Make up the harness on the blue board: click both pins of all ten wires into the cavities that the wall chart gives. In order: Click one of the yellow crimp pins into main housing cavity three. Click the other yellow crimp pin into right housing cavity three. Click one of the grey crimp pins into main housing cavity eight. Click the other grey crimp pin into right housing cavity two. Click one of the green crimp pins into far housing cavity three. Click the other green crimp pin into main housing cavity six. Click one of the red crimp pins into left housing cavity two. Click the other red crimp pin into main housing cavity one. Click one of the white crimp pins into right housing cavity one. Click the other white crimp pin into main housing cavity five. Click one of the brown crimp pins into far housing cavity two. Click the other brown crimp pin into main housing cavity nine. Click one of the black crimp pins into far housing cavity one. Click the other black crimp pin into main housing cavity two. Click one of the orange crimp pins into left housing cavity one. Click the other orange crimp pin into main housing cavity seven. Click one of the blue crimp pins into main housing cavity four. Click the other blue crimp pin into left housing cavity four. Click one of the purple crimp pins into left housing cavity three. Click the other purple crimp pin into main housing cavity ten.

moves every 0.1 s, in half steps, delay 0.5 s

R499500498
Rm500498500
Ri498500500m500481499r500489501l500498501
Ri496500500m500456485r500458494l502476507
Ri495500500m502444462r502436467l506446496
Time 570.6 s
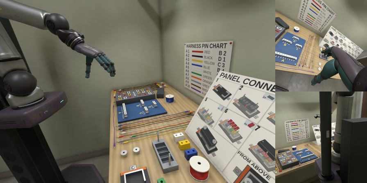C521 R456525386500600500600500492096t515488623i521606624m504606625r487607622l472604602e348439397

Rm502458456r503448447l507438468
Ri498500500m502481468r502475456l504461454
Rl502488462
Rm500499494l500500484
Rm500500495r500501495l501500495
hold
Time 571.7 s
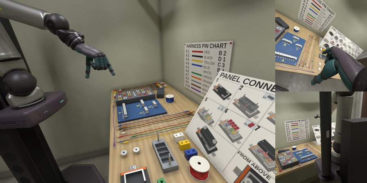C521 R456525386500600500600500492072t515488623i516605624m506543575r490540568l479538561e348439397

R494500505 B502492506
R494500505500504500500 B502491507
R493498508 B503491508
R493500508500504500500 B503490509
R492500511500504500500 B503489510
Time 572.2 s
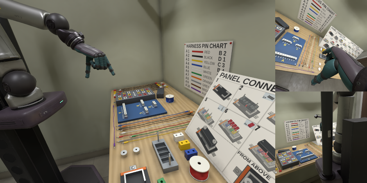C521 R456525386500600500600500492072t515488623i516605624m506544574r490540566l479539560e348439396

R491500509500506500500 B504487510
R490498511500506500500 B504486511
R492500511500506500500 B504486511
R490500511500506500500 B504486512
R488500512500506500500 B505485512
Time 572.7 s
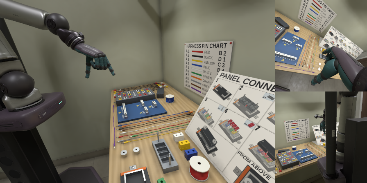C521 R456525386500600500600500492072t515488623i516605624m506544574r490540566l479539560e347439392

R489498514500506500500 B505484513
R489498514500506500500 B505484513
R489498514502508499500 B505484514
R489500514500508500500 B505484514
R489500514500508500500 B505484513
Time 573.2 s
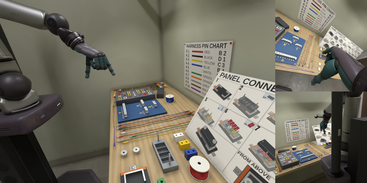C521 R456525385500600500600500492072t515488623i516605624m506544574r490540566l479539560e347439386

R489500514500506500500 B505483513
R489500514500506500500 B505483514
R490500511500506500500 B505484514
R489500514500506500500 B504484513
R489500514500508500500 B504484512
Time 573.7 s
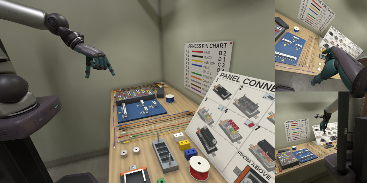C521 R456525385500600500600500492072t515488623i516605624m506544574r490540566l479539560e347440378

R488498512 B504485512
R490498511500506500500 B505486512
R491500513500506500500 B504486512
R492500511500506500500 B504487511
R492500511500506500500 B504488510
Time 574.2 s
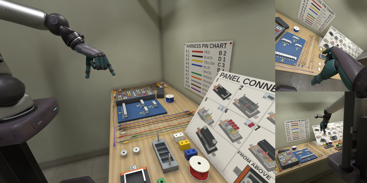C521 R456525385500600500600500492072t515488623i516605624m506544574r490540566l479539560e347441371

R494498510 B504489509
R494500510500504500500 B503489509
R494500507502504499500 B502490508
R492500506503504501500 B502491507
R494498505501504502500 B502493506
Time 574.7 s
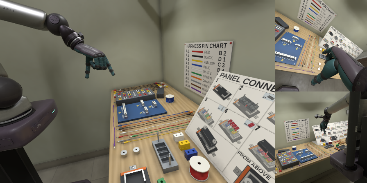C521 R456525385500600500600500492072t515488623i516605624m506544574r490540566l479539560e348441364

R495498504 B502494505
R497498504500502500500 B502495504
R497500504 B501496503
hold
hold
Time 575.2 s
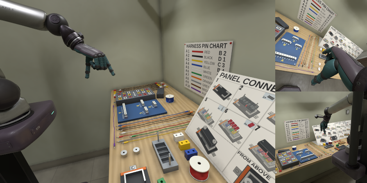C521 R456525385500600500600500492072t515488623i516605624m506544574r490540566l479539560e350441359

R497500499500502500500
R499500498
hold
hold
R511512481503490505500t500502501i500498501
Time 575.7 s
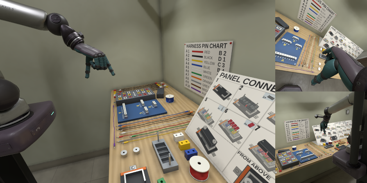C521 R456525385500600500600500492072t515488623i516605624m506544574r490540566l479539560e350442357

R520524468506480513500t500512501i499489501
R525538459509468518500i499489501
R524544462509462520500t500513501i500487498
R520548468509460520500i500487489
R519550471509458518500t500503497i500490490
R518552474508456516500t500506493
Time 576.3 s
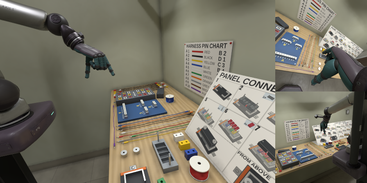C521 R456525385500600500600500491072t515488623i516605624m506544574r490540566l479539560e351441357

R518554472509456514500t500508489i500499495
R518554472509456514500t499504493i500499497
R518554472510454511500t499504492
R520556473509454509500t500504499i501496499r500500499
R518556472508454507500t500501497i501500500r500500499
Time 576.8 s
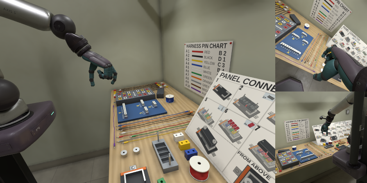C521 R460534378485599504597514518045t515503624i515583617m506544574r490540566l479539560e365438352

R518558472508454507500t500500498i500501500r501500500
R516558473507452506500r500500501
R518560472509452505500
R518560472508452503500
R519560469505454502500
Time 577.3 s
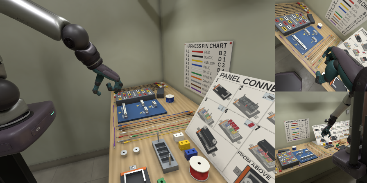C521 R464546373474596503585521549035t515512613i515581612m506544574r490540566l479539560e384439350

R517560470504454500500t500498504i500504507
R516562473504454498500t500494509i500506509r500500499
R516564473504452498500t500494509
R514564473502452499500
R515564475499452498500i500500501
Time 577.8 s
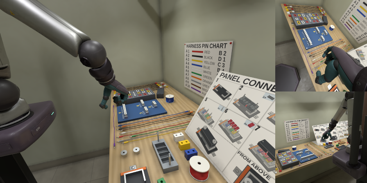C521 R467557367469595499565522573035t515512611i515582612m506544574r490540567l479539560e404444344

R513566476499454498500
R512566479498454496500
R511572477498456496500
R512572479496460497500
R508554483497474499500
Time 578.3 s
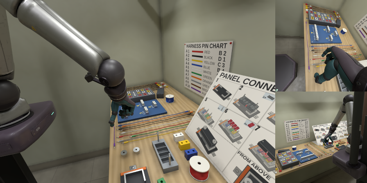C521 R472571361471595491534519592045t515506620i515588621m506544574r490540566l479539560e421453336

hold
hold
hold
hold
hold
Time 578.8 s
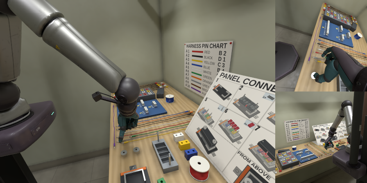C521 R475586356477595481503520598045t515506621i515588621m506544574r490540566l479539560e434464333

hold
R498498501
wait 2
R496514497500502500500
R495528494500504500500
R497536493
R499532494500498500500t500501498i500499498
R503522492500488500500t500505499i500496500
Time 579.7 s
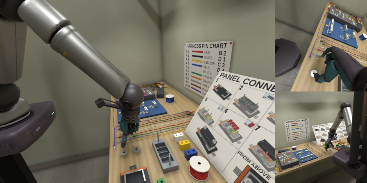C521 R476589355478595479498521598045t515506621i515588621m506544574r490540566l479539560e436467332

R506514488500478500500t500502498i500497496
R509510487502470499500t500504498i500497500
R508512485504464498500t501510499i501490499m500500497r500501498l500500498
R511514486506464499500t502519496i502482497r500500497
R508520483510466502500t502519497i502479496m500500497r500500497l501500497
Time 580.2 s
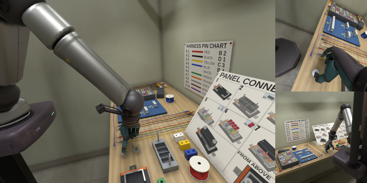C521 R475595354478595479498521598043t515507620i515587620m506544574r490540566l479539560e438470331

R504520489513478505500t502517496i502484496m500500497r500500497l501501497
R500516496515488504500t501508498i501494498m500500497r500500497
R498514501515496504500t499487495i498512492m500500504r500500502l500499503
R497514504515498504500t499495494i499505494r500500505l500498503
R496512506513500505500t499496491i499506492
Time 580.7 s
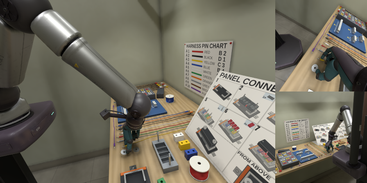C521 R477597352483596477479519596027t516518618i516576618m506544572r490541564l478539558e442474330

R496508506513500505500t499498493i500502498r500500502l500500502
R495504509512500506500t499496495
R497502508511500504500t500498500i499501502
R497502508t501505501i500496500m500500499r500500499l500501499
R497502508t501511500i501491498m500500497r500500497l501500497
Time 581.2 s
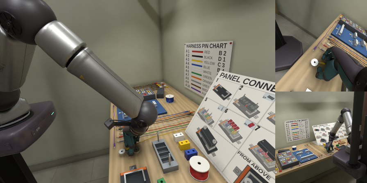C521 R478601351481597486469508595015t517526609i517568608m506543574r490540565l479539558e445480326

R495502509t502516496i503487495
R496502511t502517494i503486493m500500497r500500497l501501497
R496500511t502513495i502489495m500500497r500500497l501501497
R497498508t501508498i501493499m500500497r500500497
R497498508t500504499i500496501m500500497r500500497l500500498
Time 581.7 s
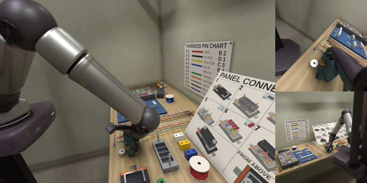C521 R478601353479597493468500595014t517526605i517568607m506544574r490540566l478539559e446484323

R497500508t500506497i500496501m500500497r500500497l500500498
R496502511t500508495i500495499m500500497l500500498
R496502511t501510494i501493497m500500497r500501497l500501498
R496500511t500507496i501494496m500500497l500501498
R497500508t500506498i501494498
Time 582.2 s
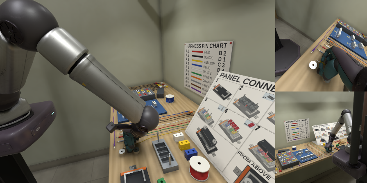C521 R477602354479597493468500595000t519538604i520557603m506544569r490540561l479540555e446484323

Rt500505499i501495498m500501498r499501499l500501499
hold
Rt500507497i501493496r499502499
R498502501t500509496i501491495
Rt500510495i501490494
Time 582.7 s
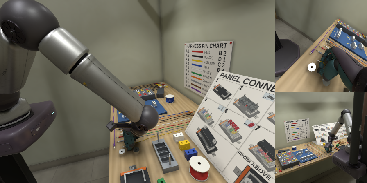C521 R477602356479597493468500595000t519540603i519557605m506544564r490541557l479541552e446484324

Rt501512494i503488493
Rt501513493i503487492
Rt501514492i503486491
hold
hold
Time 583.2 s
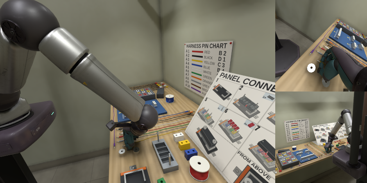C521 R477602357479597493468499595000t518540604i519557606m506545563r490542556l478542551e446484324

hold
hold
hold
hold
hold
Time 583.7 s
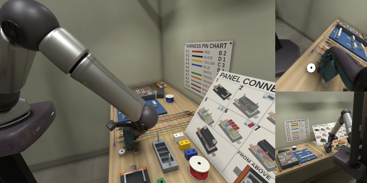C521 R477602357479597493468499595000t518540604i519557606m506545563r490543556l478542551e446484324

hold
R496496500
R496488500
R497478499
R498472501t500509495i502488492m500501500
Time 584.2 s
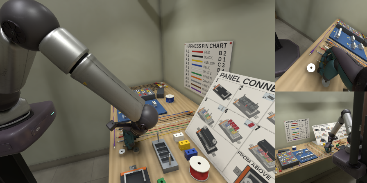C521 R477602357479597494468499595000t518540604i519557606m506545563r490543556l478542551e446484324

R498468501t500505498i501492495m500501499r500501499l500500499
R498466501t500503499i501494496
R499474498
R499484498m500500501
hold
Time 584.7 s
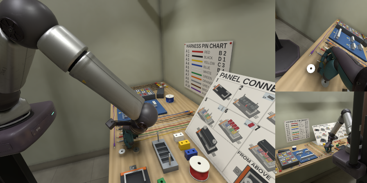C521 R477600357479597493468500595000t518540604i519557607m506545563r490543556l478542551e445483324

Rt500506498i501492495l500500501
hold
hold
hold
hold
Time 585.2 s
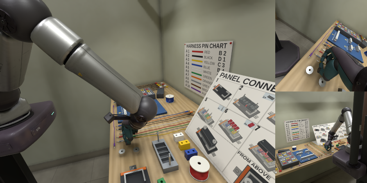C521 R477595357479597493469500595000t518540605i520557607m506546562r490543555l478542550e443479325

hold
hold
hold
hold
hold
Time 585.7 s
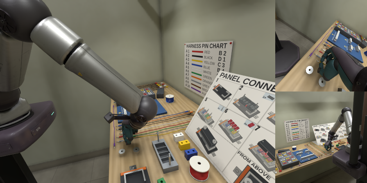C521 R477594357479597493469500595000t518540605i519556606m506546563r490543555l477542551e443479325

hold
hold
hold
hold
hold
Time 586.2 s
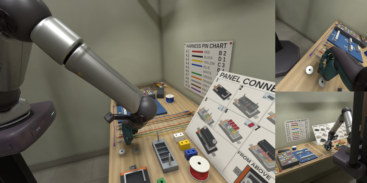C521 R477594357479597493468500595000t518540605i519556606m506546563r490543555l477542551e443479325

R493458499487506502500
R488418497476510500500e459424548
R474386497465516501500
R460380495461518501500i501492495r500500501l501500500
R448382489457522498500t501509495i502491494
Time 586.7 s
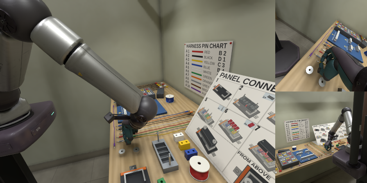C521 R477594357479597493468500595000t518540605i519556606m506546563r490543555l477542551e443479325

R440386486456524496500t501510494i502489493
R436388486457524494500t501512493i502488492
R436388486459524493500t502514491i500487491
R435390484460526490500t502516490i500486490
R434392483461526488500t503516490
